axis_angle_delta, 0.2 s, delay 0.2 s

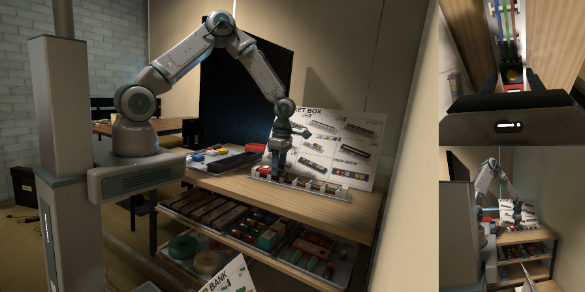R 437 -324 47, 0 0 -100, -99 -14 0, 62. Base. Camera -367 -729 323, 74 64 -22, 66 -75 5

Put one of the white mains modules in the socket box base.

position: 0.0 0.0 0.8; rotation: 0.06 -0.01 -1.00 0.2; gripper: 5.5
